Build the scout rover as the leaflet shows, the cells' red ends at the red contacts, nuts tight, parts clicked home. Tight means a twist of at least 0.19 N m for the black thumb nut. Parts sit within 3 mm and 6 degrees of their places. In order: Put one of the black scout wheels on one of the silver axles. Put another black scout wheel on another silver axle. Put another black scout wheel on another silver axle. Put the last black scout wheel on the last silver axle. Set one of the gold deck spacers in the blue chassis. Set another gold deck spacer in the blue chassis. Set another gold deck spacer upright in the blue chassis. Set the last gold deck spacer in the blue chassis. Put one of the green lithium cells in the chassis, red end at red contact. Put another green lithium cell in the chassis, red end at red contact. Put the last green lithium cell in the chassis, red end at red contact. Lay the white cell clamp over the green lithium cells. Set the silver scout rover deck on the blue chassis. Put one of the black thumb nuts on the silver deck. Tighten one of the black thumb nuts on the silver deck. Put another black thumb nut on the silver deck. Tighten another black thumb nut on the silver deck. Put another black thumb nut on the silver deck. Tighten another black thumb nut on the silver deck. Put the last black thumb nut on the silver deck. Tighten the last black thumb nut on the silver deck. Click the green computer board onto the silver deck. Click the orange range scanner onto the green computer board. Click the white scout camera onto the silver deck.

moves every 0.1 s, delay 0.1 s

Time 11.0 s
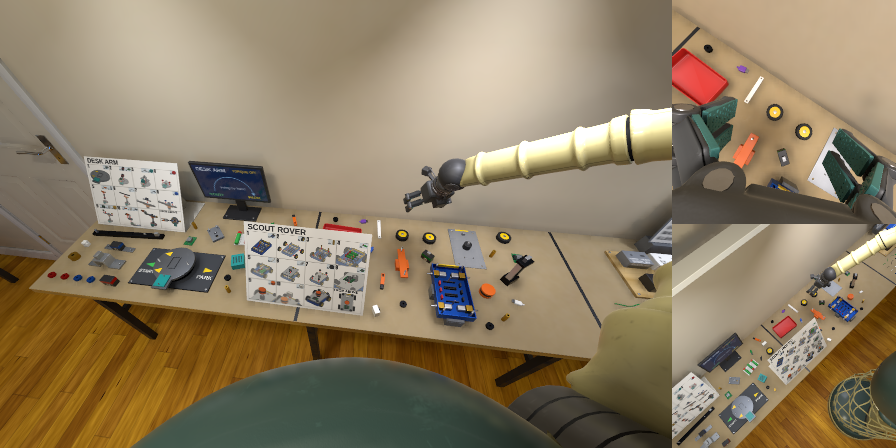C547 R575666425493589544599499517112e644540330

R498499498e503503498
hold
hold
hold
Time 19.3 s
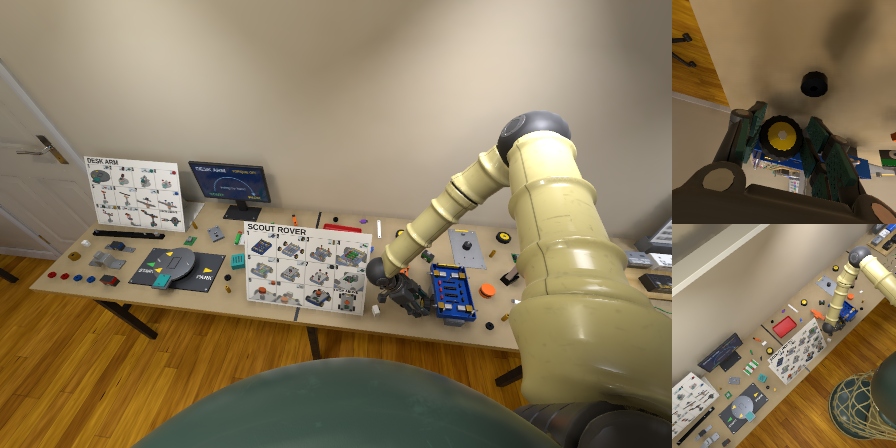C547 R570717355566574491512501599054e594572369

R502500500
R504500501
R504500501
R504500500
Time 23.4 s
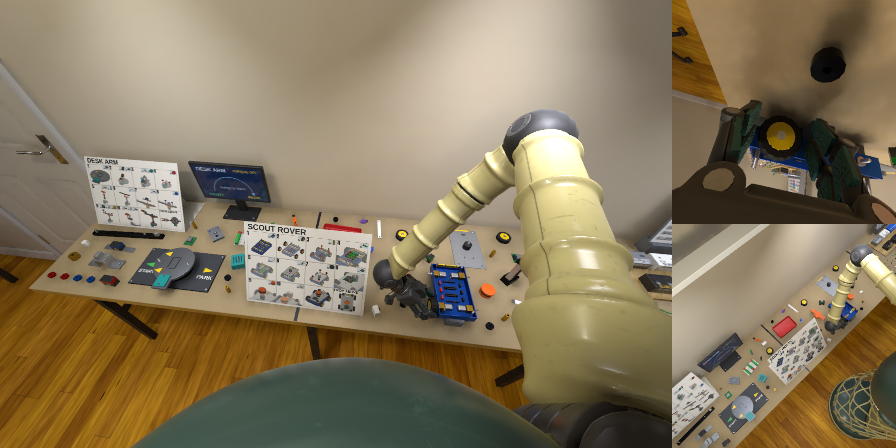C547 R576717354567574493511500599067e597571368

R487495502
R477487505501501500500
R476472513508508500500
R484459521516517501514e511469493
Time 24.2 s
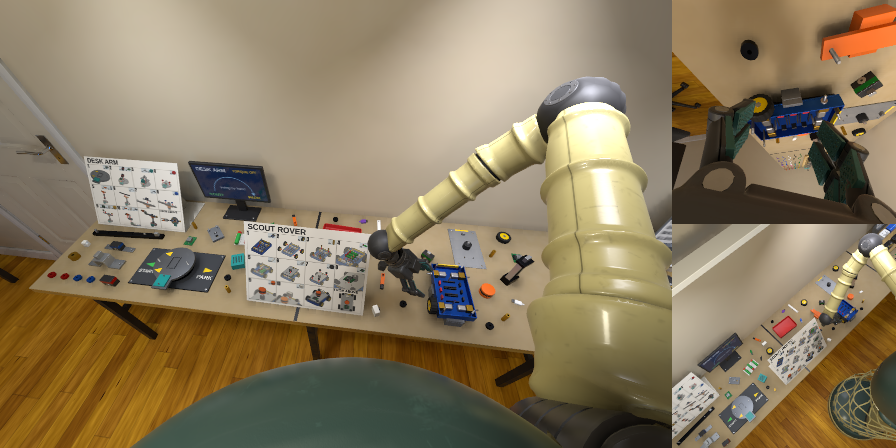C547 R569695368563577496547466582081e603556364

R523494535527528500500
R515498538527528500500e515505493
R507499540527528500500e509508497
R501500541527528500500e502509501
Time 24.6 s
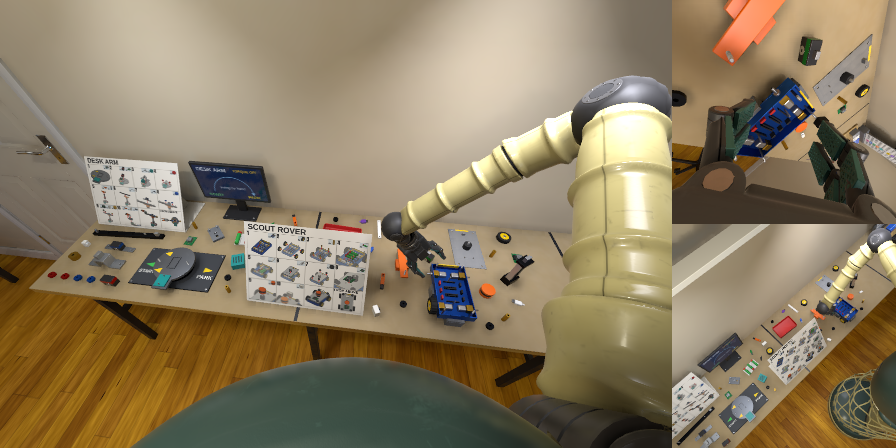C547 R578693383562579500574442535081e614554358

R496500540528527501500
R492500539528527501500
R491500539527527501500
R491500540527527500500
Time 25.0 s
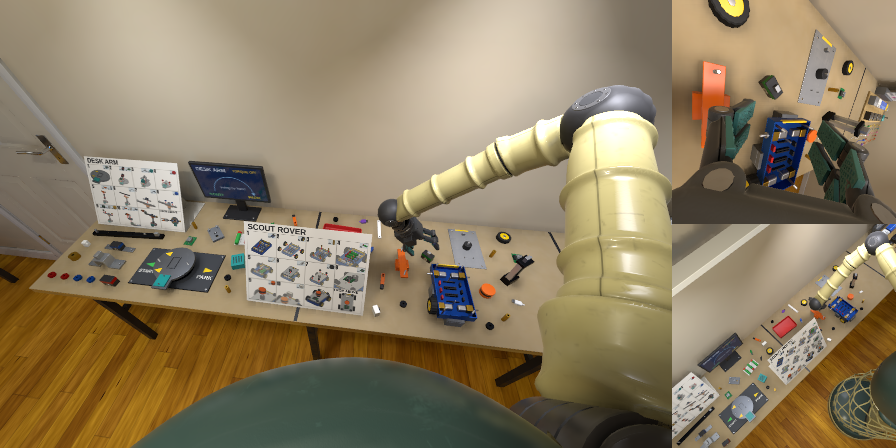C547 R576693401562578506577441477081e612558360

R489502542528528500500
R488504543528528501500e482519511
R488507544528527501500
R491512545527527501500
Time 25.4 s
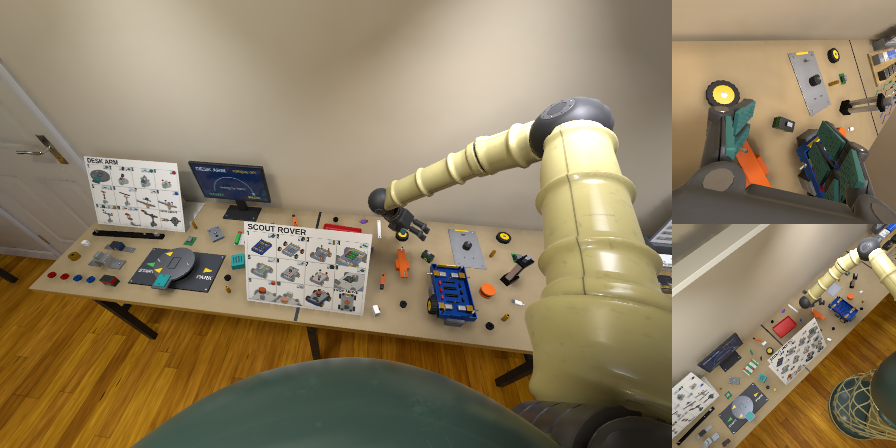C547 R572694420565575510555462426081e605564364

R493524542526526501500
R497535535524523501500
R498535522517515500500
R499527511510508500500
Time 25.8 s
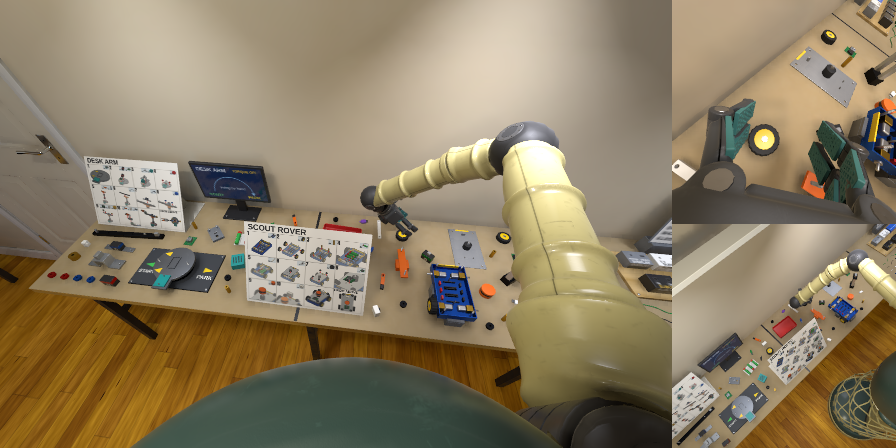C547 R570706436569572511522494403081e593578370

R499515504505503500500
hold
hold
hold
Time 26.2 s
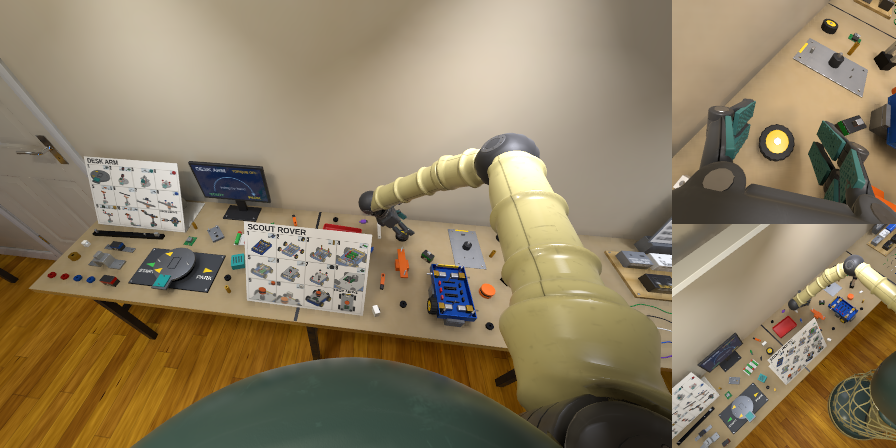C547 R570711438570571512517500401081e588585371

R498507499500499500496
R497515499
R497519499
R498517500
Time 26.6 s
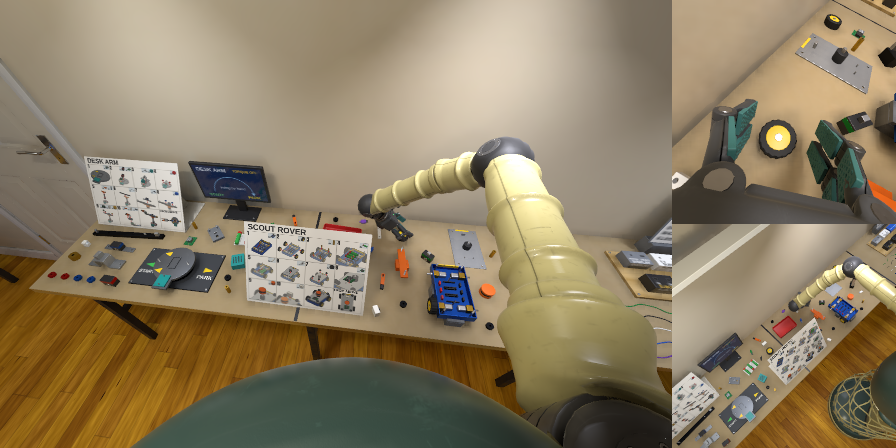C547 R569716438570571513518500402077e587587371

R499512499
R500506499
R500502500
hold
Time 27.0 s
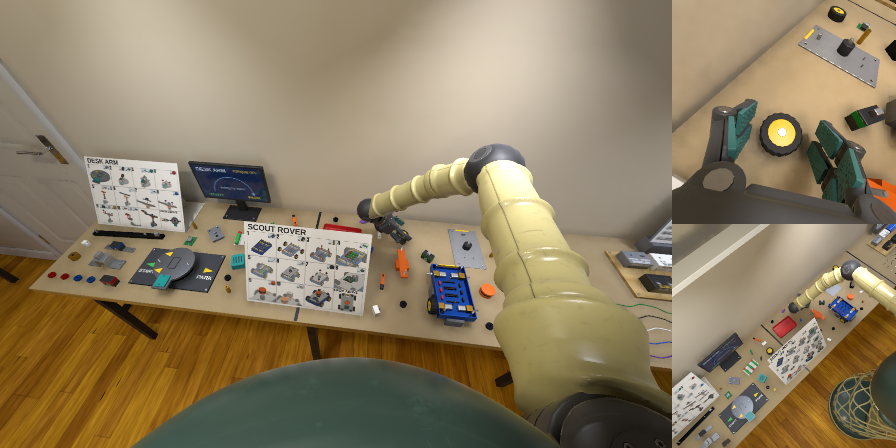C547 R569720438570571513518500402077e585591371

hold
R499500499500500501460
R500500500500500501460
R500500500500500500460
R500500500500500500460
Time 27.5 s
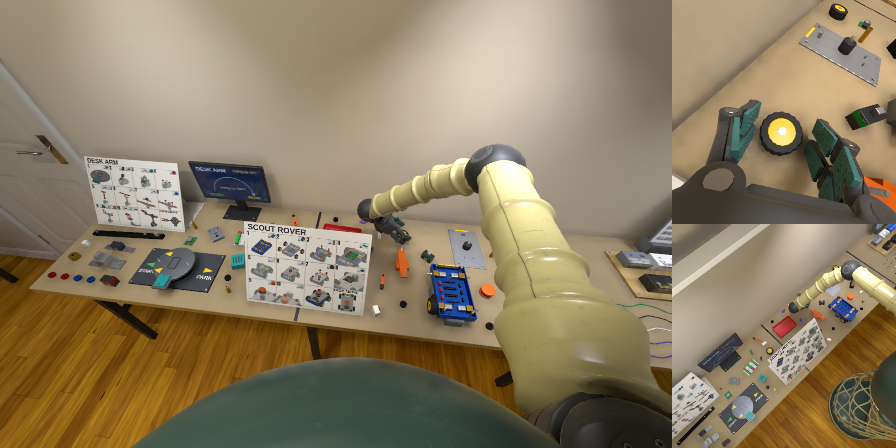C547 R569721438569571513518500402058e585591371

R499500500500500500490
R499500500500500500490
R500500499500500500490
hold
hold
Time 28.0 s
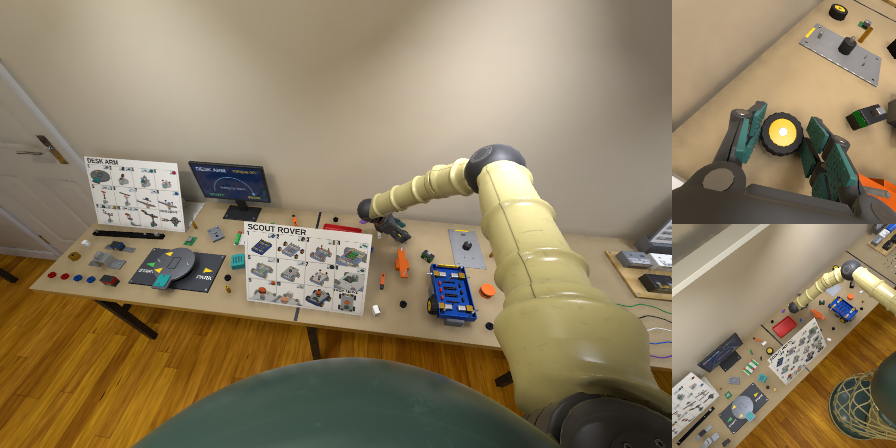C547 R569721438569571513518500402054e585591371

R500496500
R499491500e505496499
R499483500
R500479500
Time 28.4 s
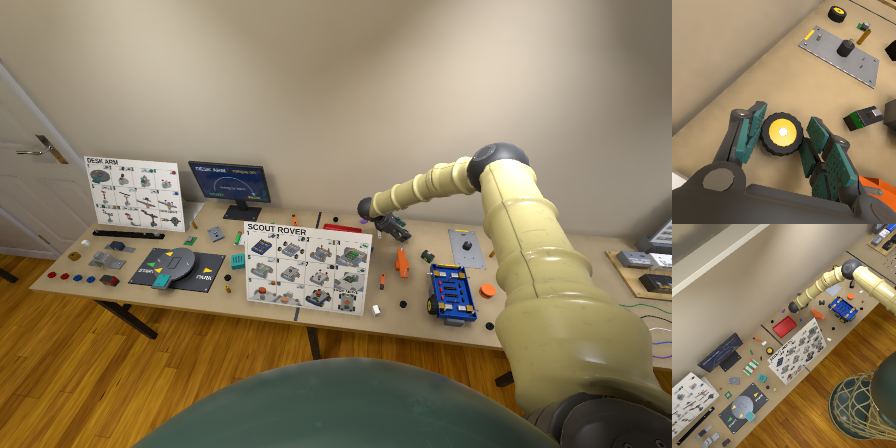C547 R569718438569571513518500402055e586590371

R500485500
R499495500
hold
hold
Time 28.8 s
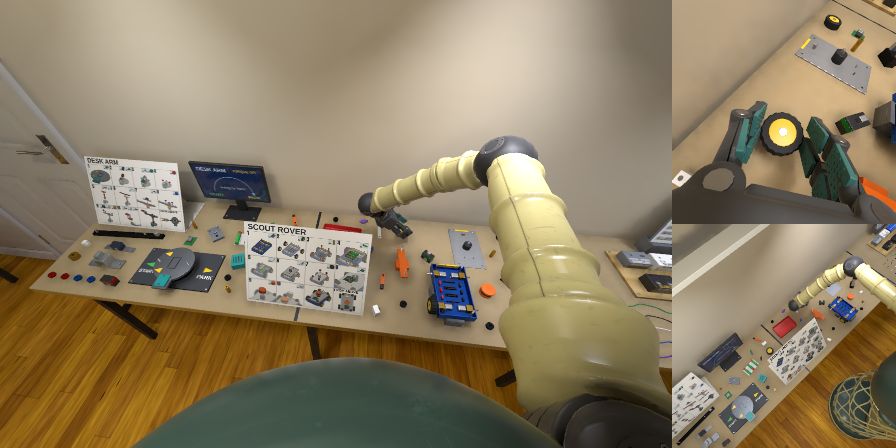C547 R569713438569571513518500402054e588586371

R502488496501501502500
R506474491502502505500
R513461486503505510500
R520456480504507514500
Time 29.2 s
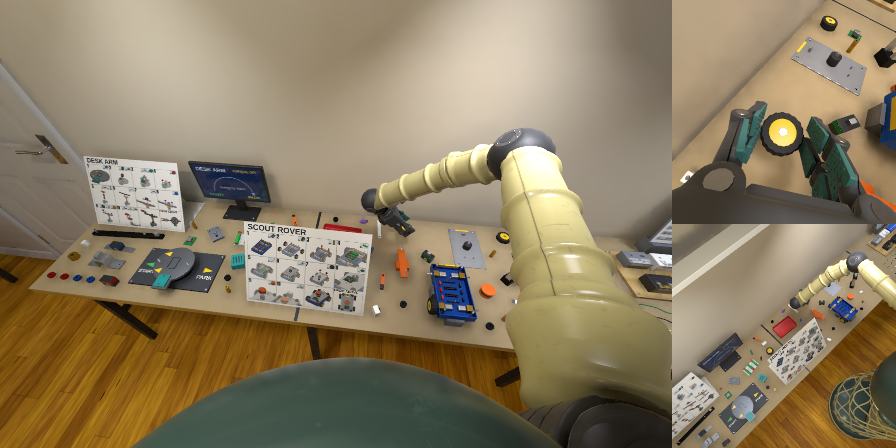C547 R571706436566574513516503401055e594581369

R526462472505508516500e565463468
R531474464505509517500
R531484462504509517500
R531491462504509518500
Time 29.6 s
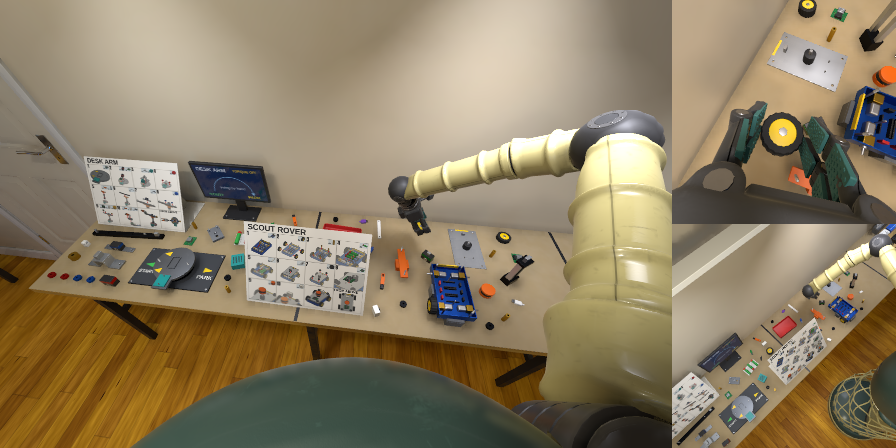C547 R582692423548587513502514401055e621566356

R530495463505509517500
R529497463505509517500
R527498464505509517500
R526499464505508517500
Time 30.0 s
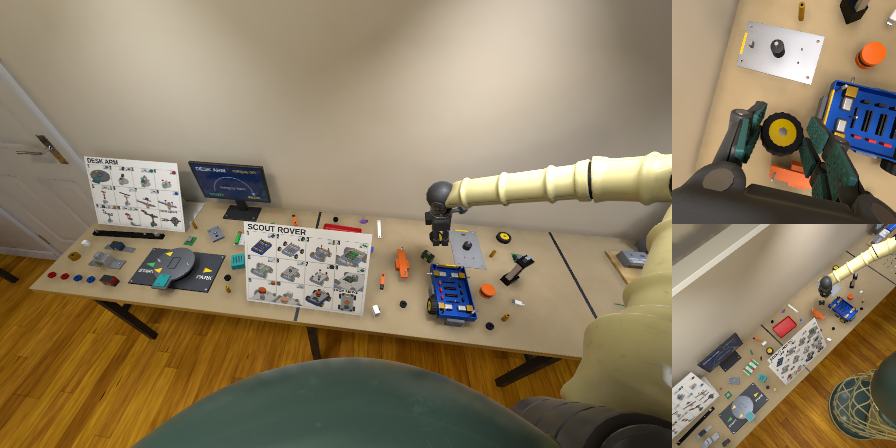C547 R595690407526595515485519403055e648566333

R526500465505508517500
R526500467505508517500
R525500468505508516500
R526500468505508516500
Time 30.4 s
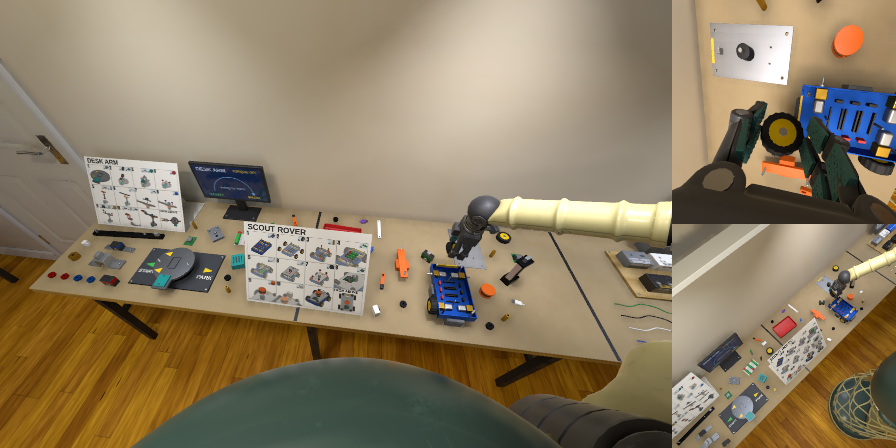C547 R606689393503598521468521407055e669573303

R527500468505508517500
R527501468505509517500e519528421
R529502467506509517500e512523423
R532505463506509518500e507519420
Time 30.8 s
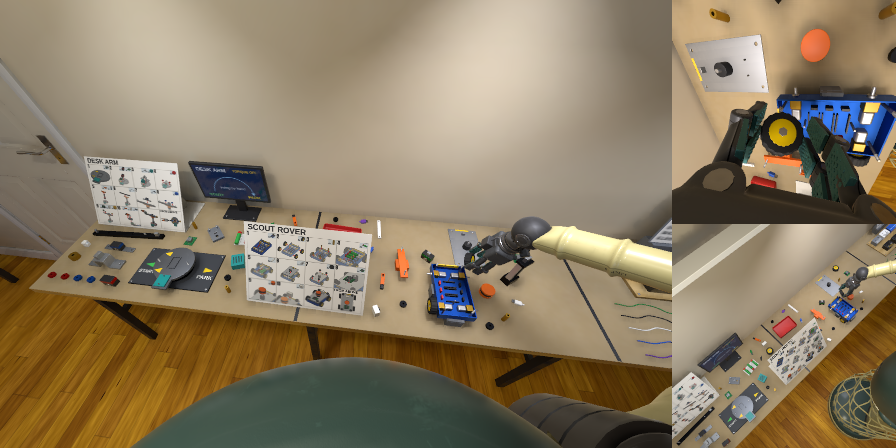C547 R618690379482594529452518414055e680585270

R533509459506509519500
R533518458506509519500
R533528460507510519500
R526538469506509517500e487539449
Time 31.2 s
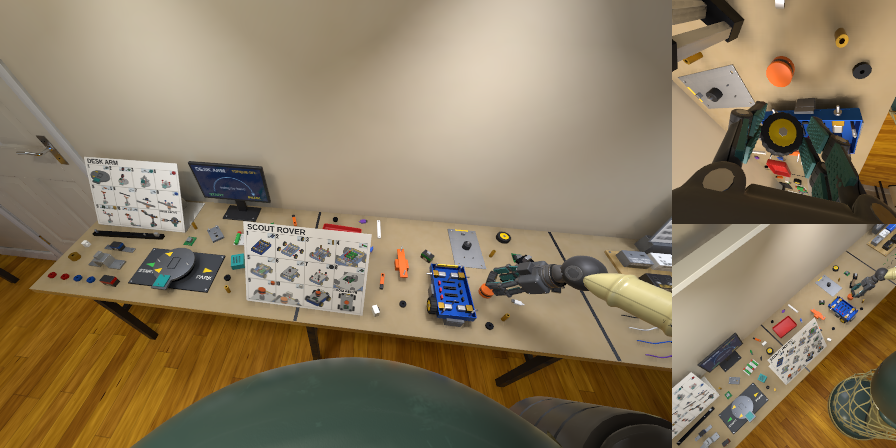C547 R633696361462583541436509423055e680594236

R517544478505507514500e485546467
R510540486503505510500
R505531491502503506500
R501522495
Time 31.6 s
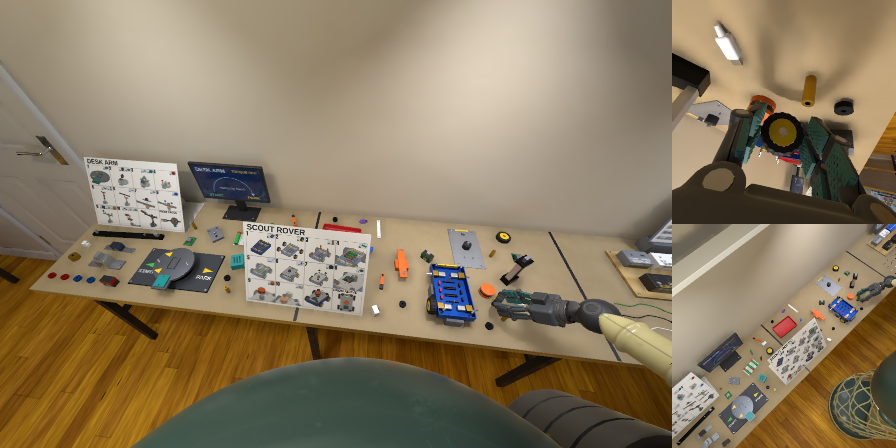C547 R640713352451571551428500430054e674611219

R499515498
R498508500
R497505499
R498502499500500500500
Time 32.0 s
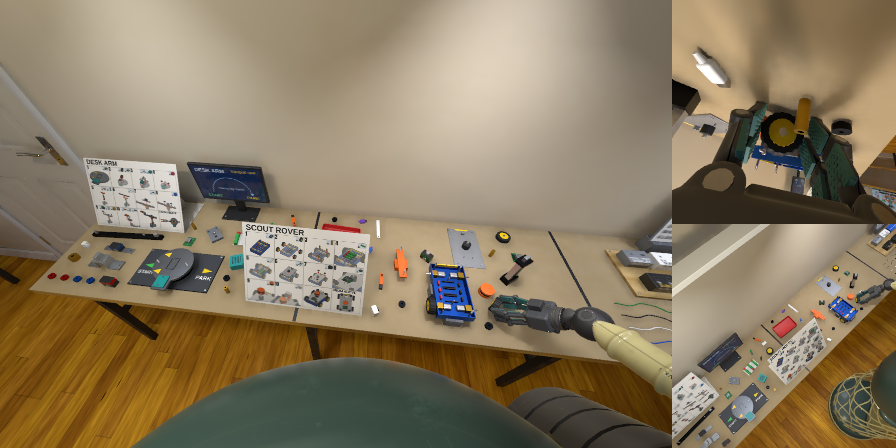C548 R639720351451570551428500431054e670618218

hold
hold
R499500500499500500514
R499501500500500500511
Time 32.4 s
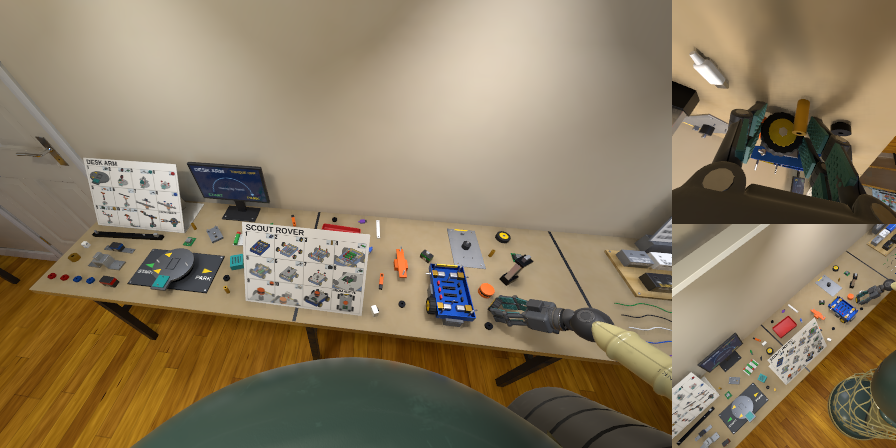C547 R639720351450570551428500431055e670618217

hold
R500500500
R500499500497500498500e503495506
R500498499490500491500e514470524
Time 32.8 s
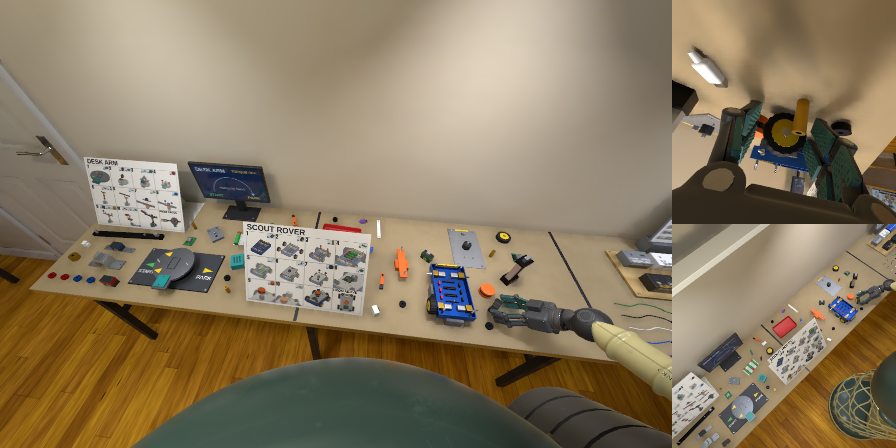C547 R640720351451570551428500431066e672619218

R499497500484500485500e519456538
R499497501482500483500e517456546
R500498501482500483500
R499497500482500483500
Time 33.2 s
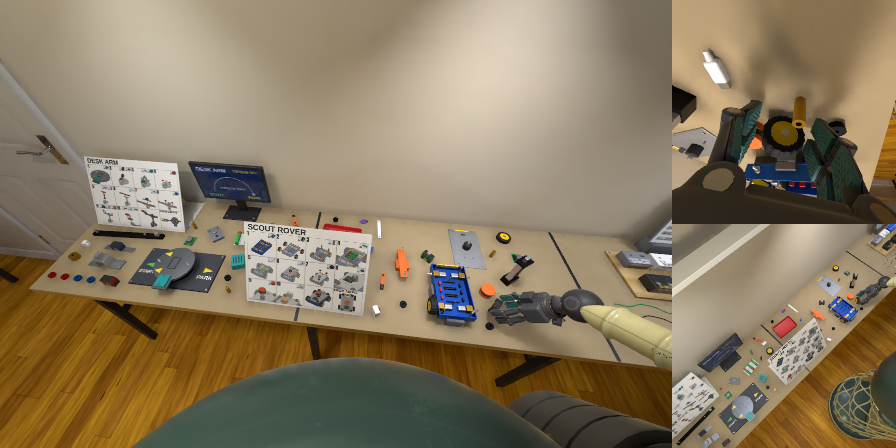C547 R641719351468589533428500431066e679604231

R498497500482499483500
R498498501482499482500
R497499502482500482500
R497499502482500482500
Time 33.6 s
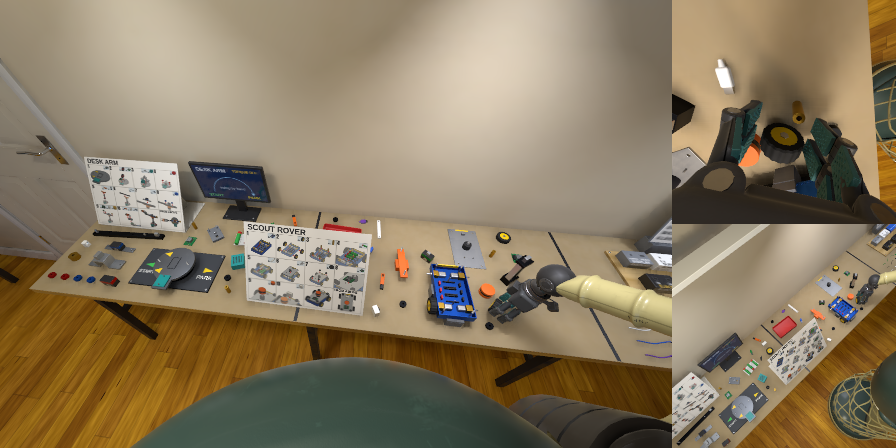C547 R640718352492599509428500430066e681591254

R497499502484500484500
R497498501490500490500
R497498499496500496460
R498499498499500499460
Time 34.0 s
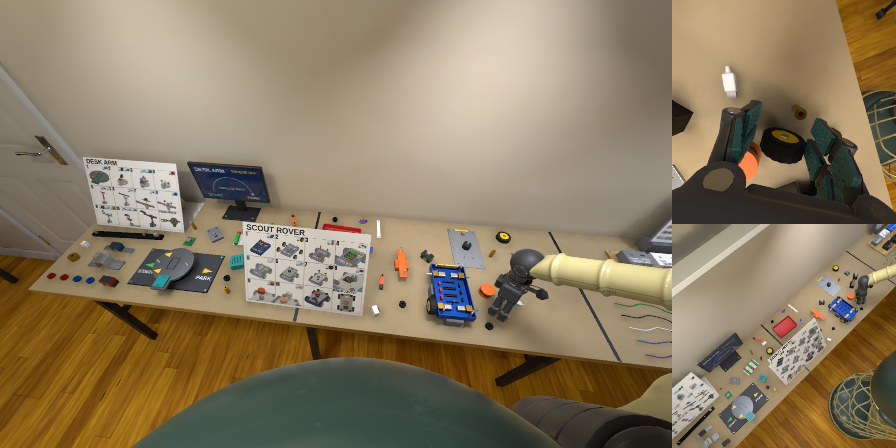C548 R639719352510599490428500431066e677584276

R499499498500500500460
R499500500500500500490
R499500500500500500490
R500500500500500500490
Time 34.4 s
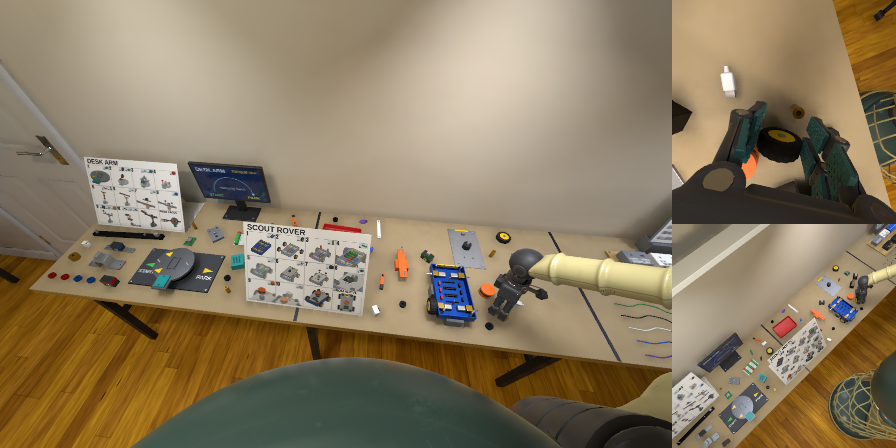C547 R639718352510599490428500431054e677583277

R500499499
R500496499
R499491500
R499486500
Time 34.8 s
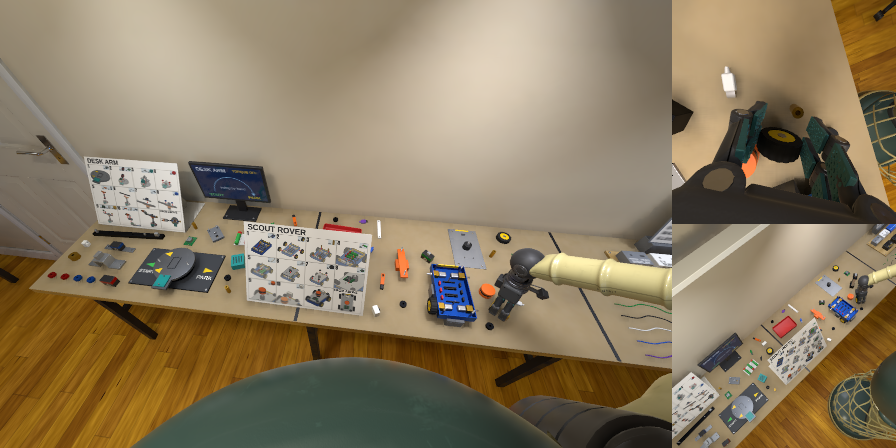C547 R640717352510599490428500431054e679584277

R499484500
R499490500
R499497500
hold
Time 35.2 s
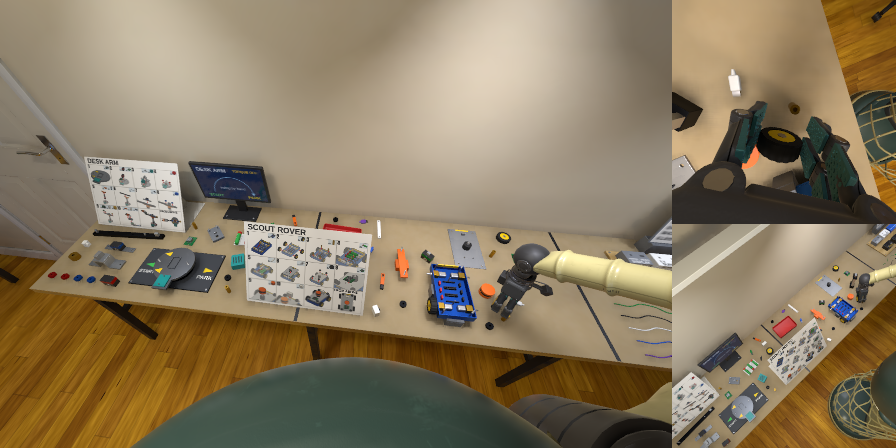C547 R640712353510599490428500431054e679585272

hold
R498491503500497500500
R497484509500492500500
R494486522500485500500
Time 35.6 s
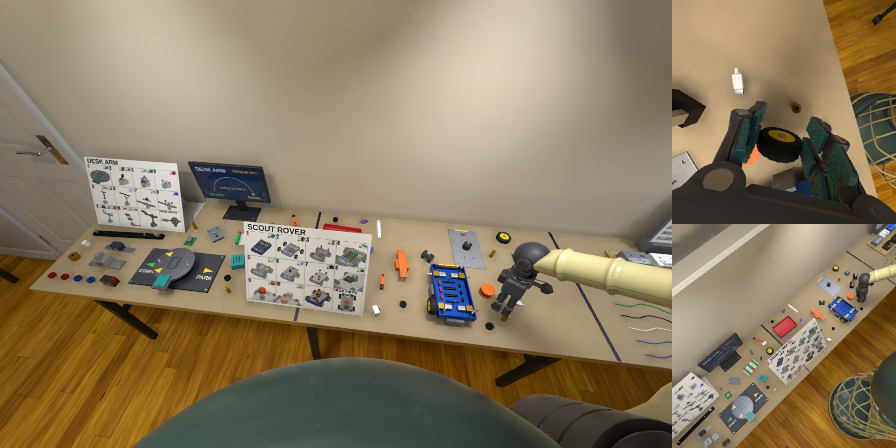C547 R639710353510599490430500428054e679585271

R492492534500478500500
R490497543500473500500
R489502544500470500500
R490510537500472500500
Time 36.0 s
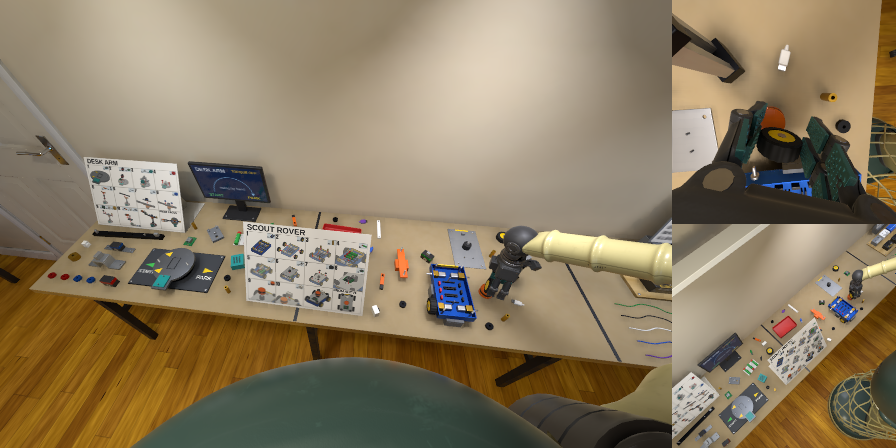C548 R635708369512599494459499409054e676580283

R490516528501478500500
R489515517501487500500
R487509509501494500500
R491504502
